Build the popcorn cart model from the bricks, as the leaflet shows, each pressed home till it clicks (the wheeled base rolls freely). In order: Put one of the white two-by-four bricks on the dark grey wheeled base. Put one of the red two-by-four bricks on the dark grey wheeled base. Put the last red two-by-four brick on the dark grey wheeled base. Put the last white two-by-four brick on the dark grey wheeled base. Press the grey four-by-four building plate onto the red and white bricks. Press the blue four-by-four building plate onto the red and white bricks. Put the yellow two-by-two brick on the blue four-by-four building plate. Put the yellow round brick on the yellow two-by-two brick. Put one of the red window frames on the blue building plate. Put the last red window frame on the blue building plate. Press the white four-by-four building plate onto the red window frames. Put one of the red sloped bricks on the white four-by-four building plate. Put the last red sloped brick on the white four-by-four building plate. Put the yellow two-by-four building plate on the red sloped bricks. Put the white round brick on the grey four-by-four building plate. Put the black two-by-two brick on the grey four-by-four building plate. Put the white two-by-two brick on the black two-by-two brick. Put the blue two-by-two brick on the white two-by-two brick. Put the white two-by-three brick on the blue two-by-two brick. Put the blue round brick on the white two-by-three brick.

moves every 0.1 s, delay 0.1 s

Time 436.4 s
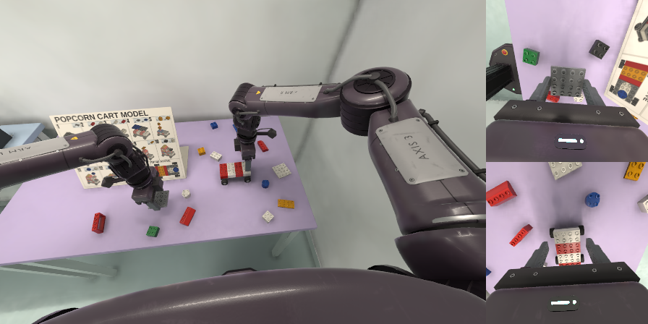C553 R502645359500600499512499401074e555547316 L422650320500600500488500599063e379550269

L501501502499500500500 B533497499
B533497499
B528497499
R502496496501500500500 B519498500
hold
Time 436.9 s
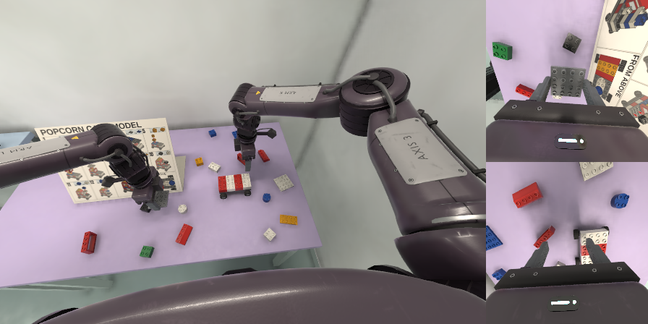C554 R502646358500600499512499401074e555547313 L422650318500600499488501599063e379549267

R501497495 L501497496
hold
hold
hold
hold
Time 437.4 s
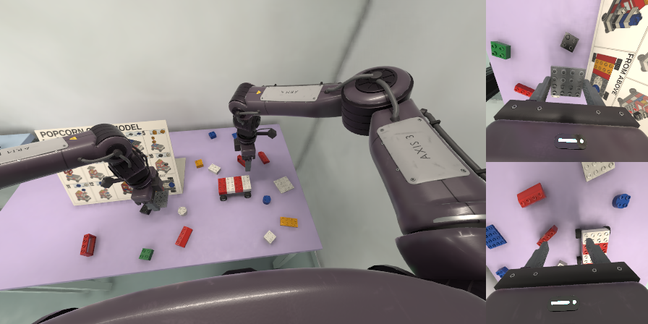C553 R502645359500600500512500401074e555547316 L422649319500600500488500599063e379550269

hold
hold
hold
hold
R503488499 L504488500
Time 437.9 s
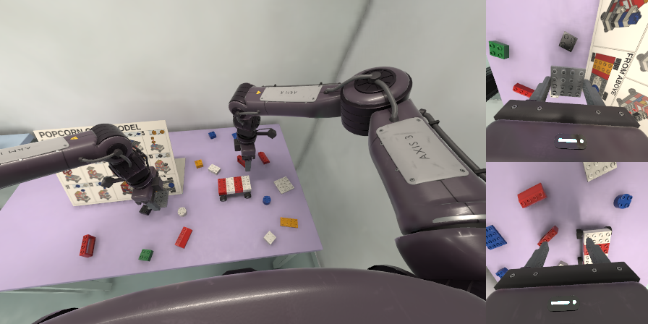C553 R502645359500600500512499401074e555547315 L422650319500600499488501599063e379550268

R508477500 L510478502
R523468502 L527479507
R538465503 L546486510e525490533
R547468505 L556493514e535488541
R550474505 L559498516e541495541
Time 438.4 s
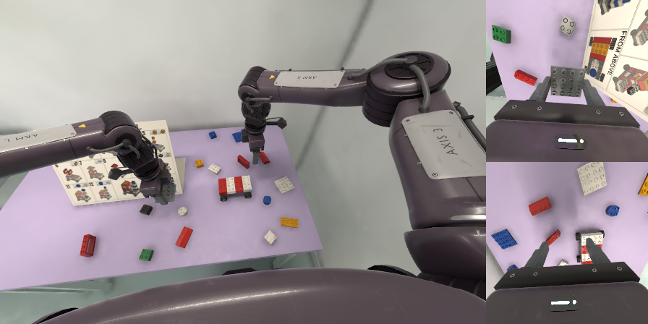C553 R511633360500600500512500401074e565539314 L434642322500600499487501599063e384546275

R546479503 L559502515e542503537
R538484502e521487490 L558502514e546506534
R526495502e510489494 L558501515e552502530
R515506500e503498498 L558502515e555497527
R507510500 L557502515e557499522
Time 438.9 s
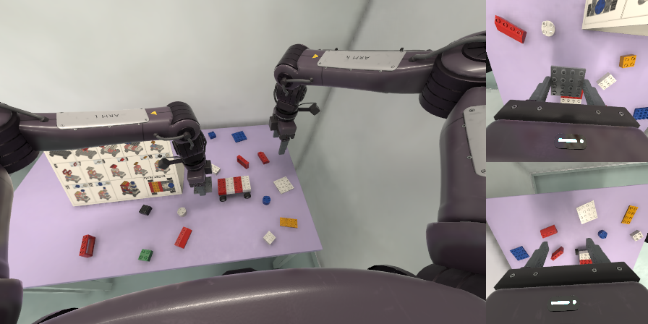C554 R532624362500600500512500401074e579532308 L465643331500600499488501599063e408546295

R502509499 L555502514e553504516
R499504499 L549502512
L540504510
L527508507
L514514503
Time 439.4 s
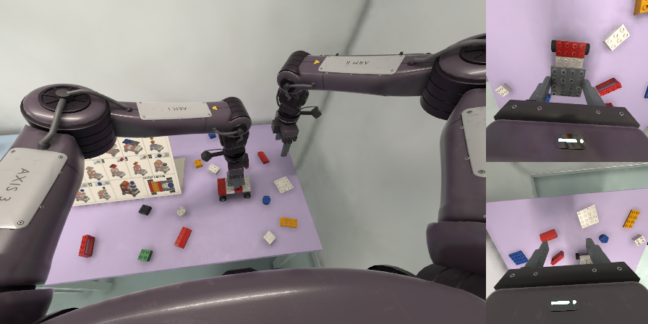C554 R534627362500600499512499401074e579532308 L493644338500600499487501599063e435547302

L505514501
L501509500
L499504498
L499501498
R500499498
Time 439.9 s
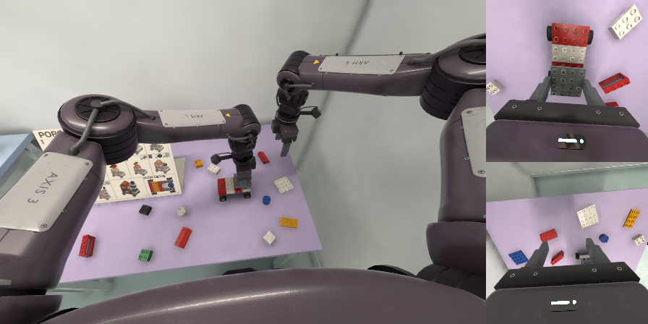C554 R534627362500600499512499401074e579532308 L498650339500600499488501599063e440551303

hold
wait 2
R498499498 L498499498
L497499498
hold
hold
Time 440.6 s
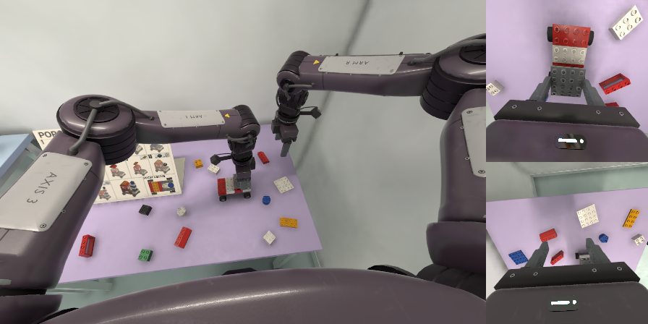C554 R533627362500600499512499401074e579532308 L497650339500600499488501599063e440551303

R499499499
hold
L499501499
L498504499500499500500
L498505498
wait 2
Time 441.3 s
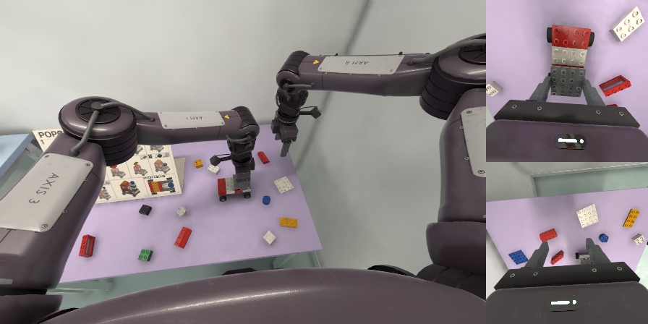C554 R533627362500600499512499401074e579533308 L497652339500600499487501599063e440552303

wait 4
L500500499
L500500499501500500500
L500501498
L499501498
L499502499
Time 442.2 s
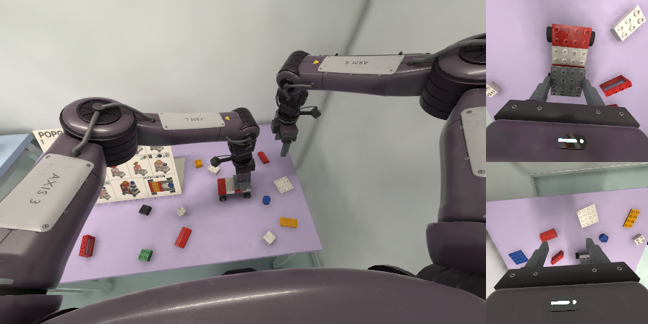C554 R533627362500600499512499401074e579533308 L497652339500600500487500599063e440552303

L499503499
L499504498
L499504499
L499505499
hold
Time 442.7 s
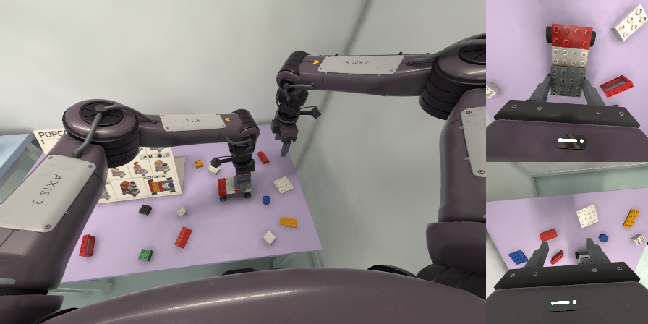C553 R533627362500600500512500401074e579533309 L497653340500600500487500599063e440553303

hold
hold
hold
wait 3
L497502498
L497501498500500500512
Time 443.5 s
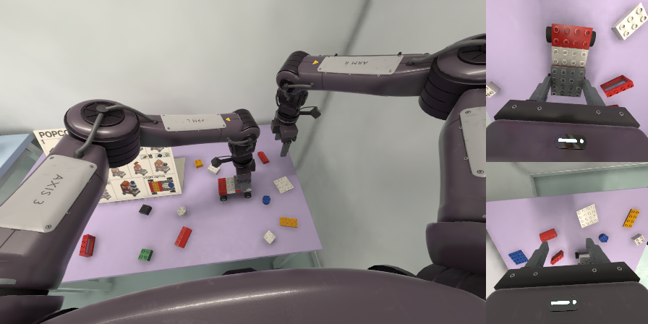C553 R533627362500600500512500401074e578533309 L497653340500600500487500599063e441553303

L498500499
hold
hold
hold
hold
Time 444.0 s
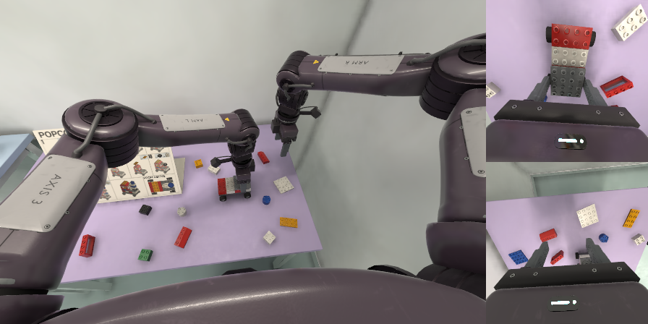C554 R533627362500600499512499401074e579533308 L497653339500600500487500599075e440553303

L500498498
L500492498
L501486499
L501489499
hold
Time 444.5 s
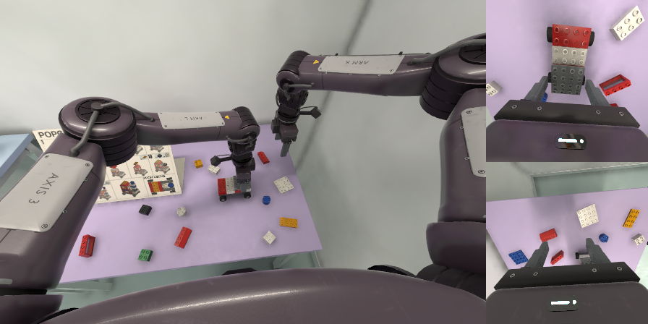C554 R533627362500600499512499401074e579532308 L497651339500600500487500599075e440552303

hold
L499499499500500500469
hold
hold
hold
hold
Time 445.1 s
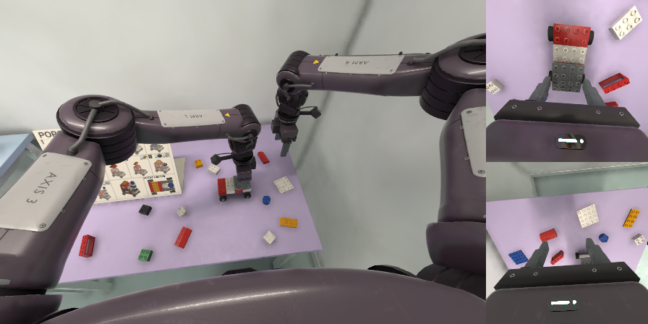C554 R533627362500600499512499401074e579532308 L498650339500600500487500599057e440551303

hold
L499500499
L499502499
L499505498
L499507498
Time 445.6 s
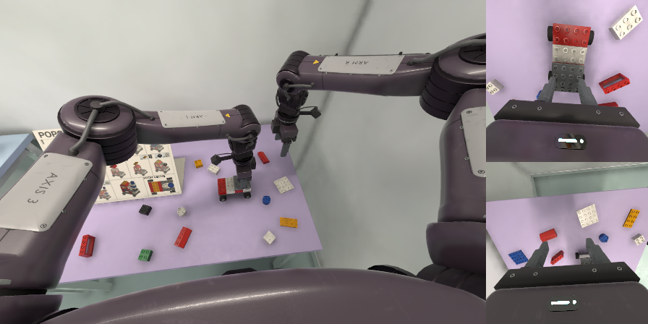C554 R533627362500600499512499401074e579532308 L498650339500600500487500599044e440551303

L499507499
L498510499
L498513499
L498515499
L497516498
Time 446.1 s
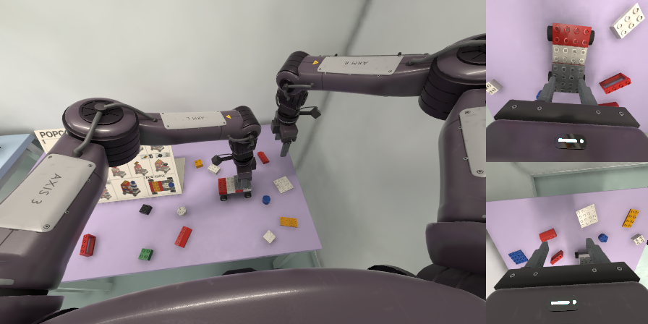C553 R533627363500600500512500401074e578533310 L498651341500600500487500599044e441553304

L496518498
L496519498
L496520498
L496521498
hold
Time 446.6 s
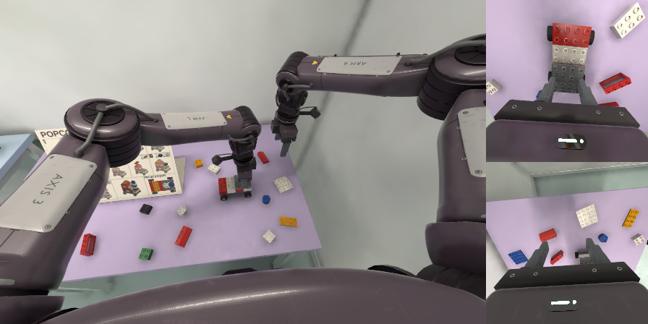C553 R533627363500600500512500401074e578533310 L498651341500600500487500599044e441553305

L496519498
L497512498e502503500
L497506498
L497500498
L497496498
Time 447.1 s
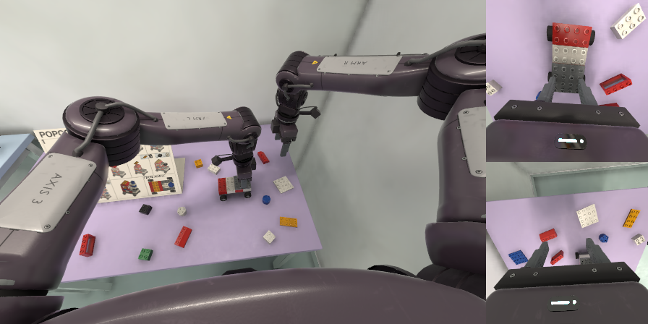C553 R533627363500600499512499401074e578533309 L498651340500600500487500599044e441552303

L499495498
L500496498501500500500
hold
hold
L498489498500504500500
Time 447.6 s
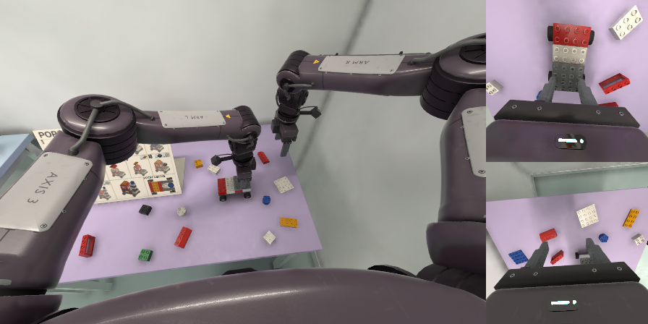C554 R533627362500600500512500401074e579532308 L498650339500600500487499599044e440551303

L496478497500510500504
L494474496500520500500
L492475494500530500500
L491478493500535500500
L491482493499536500500e496479497
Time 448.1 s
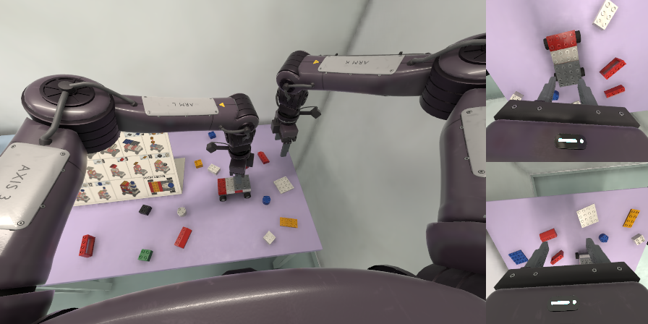C554 R533627362500600499512499401074e579532308 L495639338500600501523499597044e436543302

L491484493499536500500e496478496
L491485493500536500500
L491486493500536500500
L491486493500536500500
L491486493500536500500
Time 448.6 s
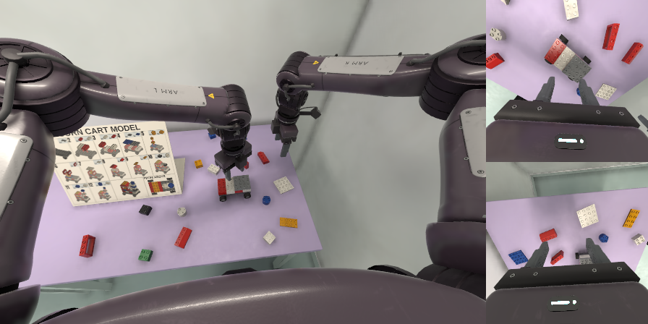C554 R533627362500600499512499401074e579533308 L491631335500600500579500561048e432532300

L490487494500537500500
L491487494500537500500e497480492
L491487493500536500500
L491486493500536500500
L491486493500536500500
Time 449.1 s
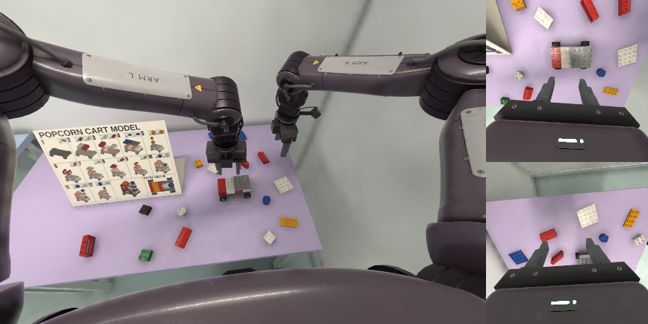C554 R533627362500600499512499401074e579533308 L486624332500600500600500495048e429521295

L491487493500536500500
L490487494500536500500
L491487494500536500500e500482489
L491487494500534500500
L493489494500530500500
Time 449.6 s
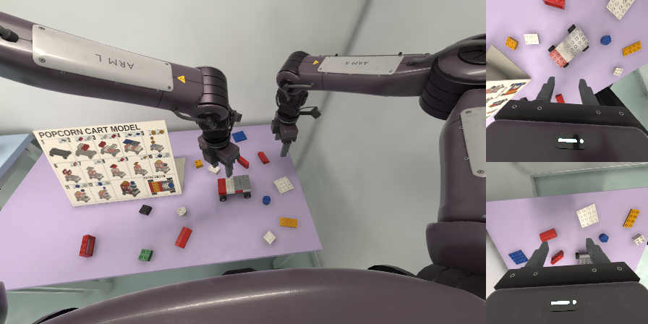C554 R533627362500600499512499401074e579533308 L481617329500600500574500433048e427511290

L494490495500526500500
L495492495500521500500
L495494496500516500500
L496496497500511500500
L498497498500507500500
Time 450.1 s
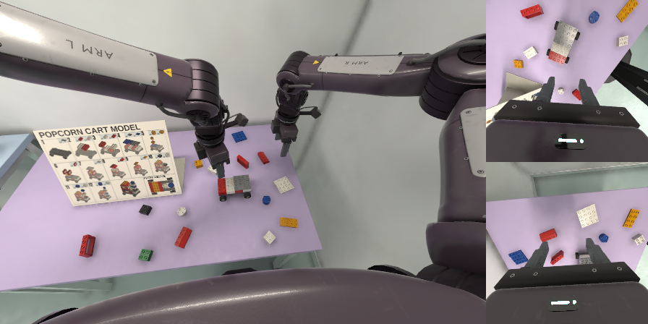C554 R533627362500600499512499401074e579533308 L479613327500600500541500409048e426505285

hold
hold
hold
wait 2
B504502500
B512506500
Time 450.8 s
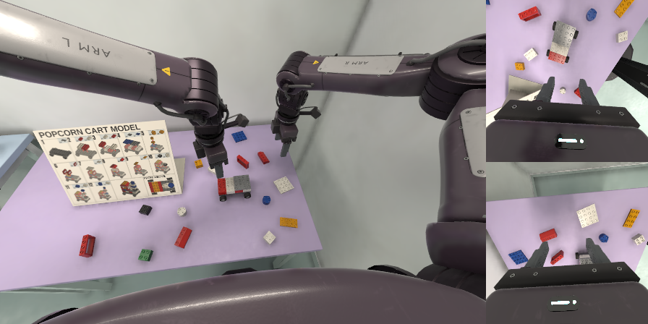C554 R533627362500600499512499401074e579533308 L478612327500600500537500407048e426504284

B521511500
R497501501500500500500 B529516500
B535519500
B540521500
B543523500
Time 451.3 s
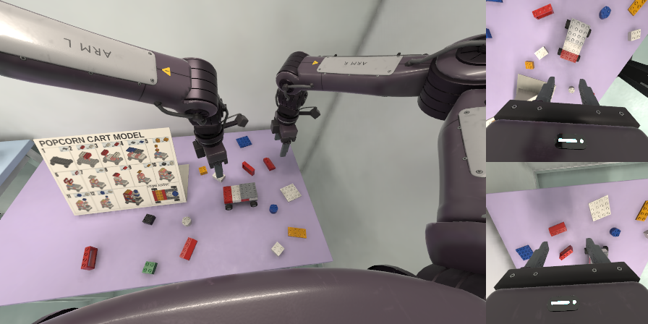C553 R533627363500600500512500401074e578533309 L478612327500600500537500407048e426504285

B543523500
B543523500
B541522500
B537520499
B531516500
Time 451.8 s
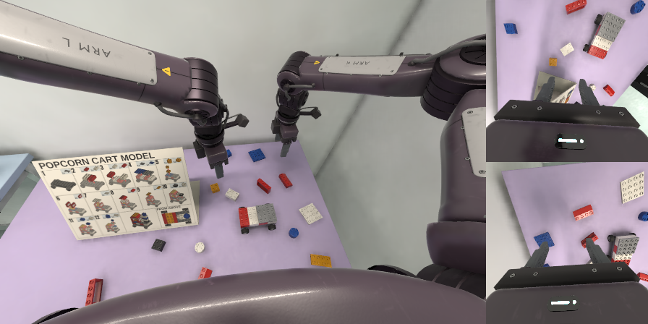C554 R533627362500600500512500401074e579533308 L479612327500600500537500407048e426504284

B524513500
B516509500
B507504500
hold
hold
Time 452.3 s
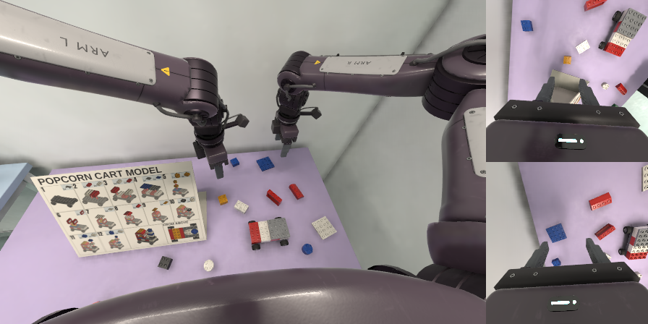C554 R534627361500600500512500401074e580532307 L479612326500600500537500407048e427504283

hold
hold
hold
hold
hold
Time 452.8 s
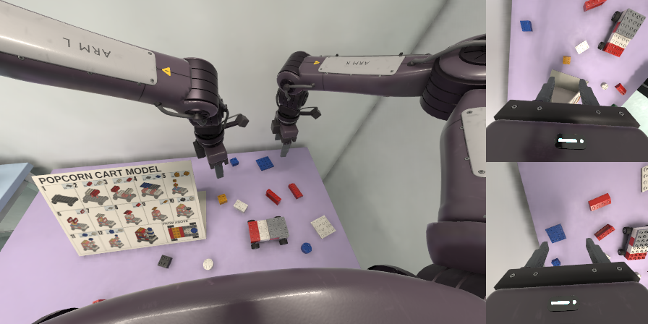C554 R533627362500600500512500401074e579533308 L478612327500600500537500407048e426504284

hold
R498492500500498500500 L499510498
R495490504500496500505 L499524499
R489511509500493500500 L498539500e503527520
R485536513500490500500 L498550500e500539525
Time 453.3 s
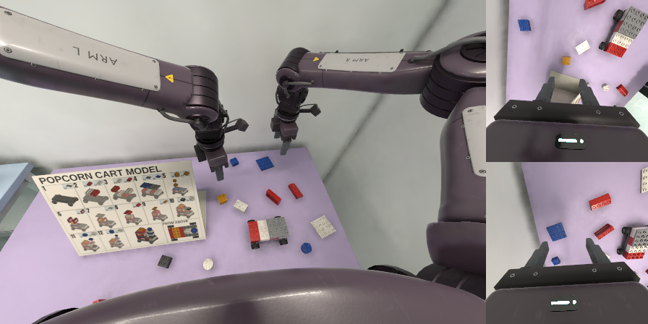C553 R532625363500600500515500401074e578532309 L478617327500600500537500407048e426507287

R484548515500489500500 L498555499e497547525
R486547514501489500500 L498553499e497548521
R488542510501491500500 L498546498e499545516
R491536507501493500500 L499539497
R494529504501495500500e481528504 L500531498
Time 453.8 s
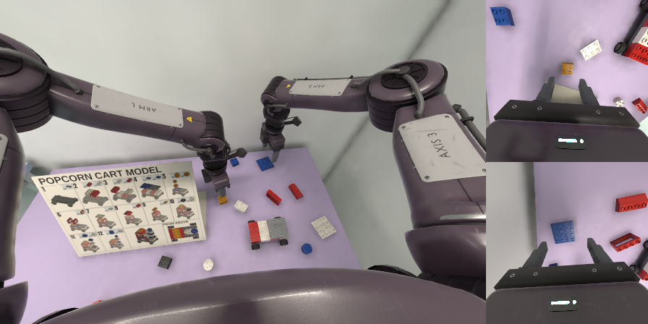C554 R525648370500600499533499406079e564545314 L478645326500600500537500407048e426530297

R497522501e488524501 L500524499
R500515499 L500516500
R500509499 L500509499e499512502
L499504498
R499500498
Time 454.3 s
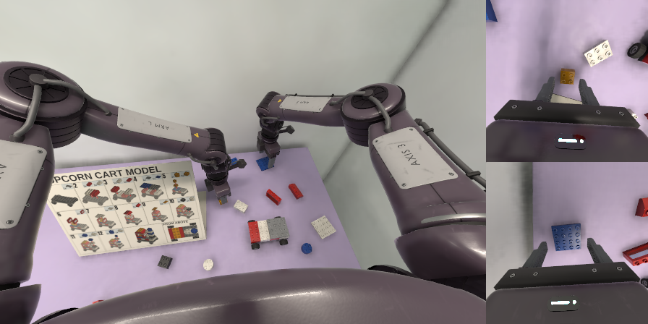C554 R524659372500600500537500407079e559554315 L478657326500600500537500407048e427539300

hold
hold
hold
hold
L500499500
hold
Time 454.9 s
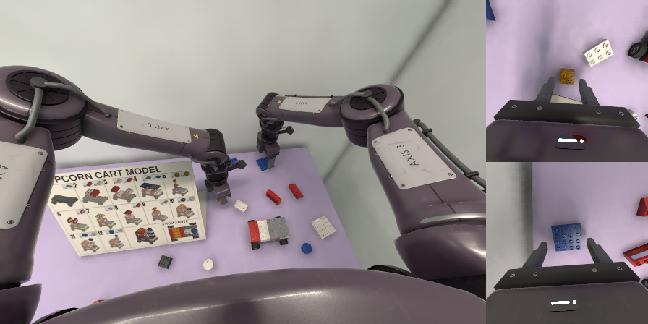C554 R524659372500600500537500407079e559554315 L478658326500600500537500407048e427539300

hold
hold
R501507498
R501515498500499500500
R500517498
R500514498
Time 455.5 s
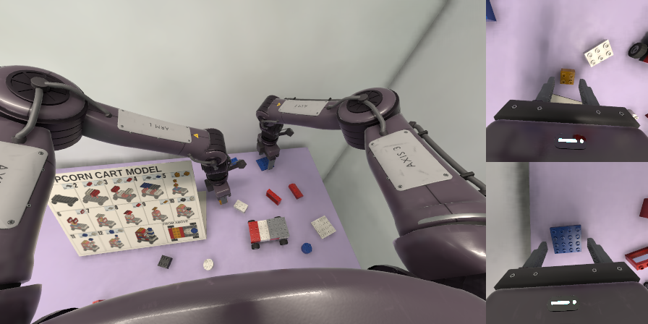C554 R524663372500600500538500407079e558556315 L478658327500600500537500407048e427539300

R500507498
hold
hold
R501499499501500500470
hold
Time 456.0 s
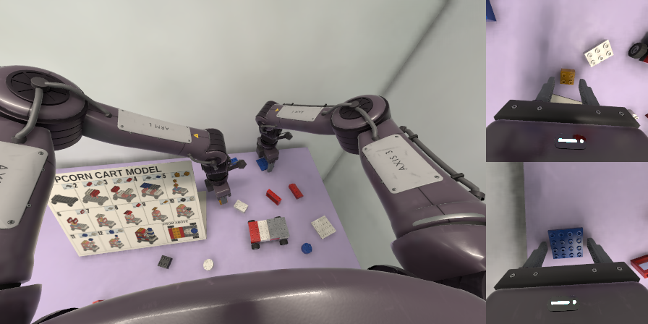C554 R524667372500600500538500407079e556559315 L478658327500600500537500407048e427539300

hold
hold
hold
hold
hold
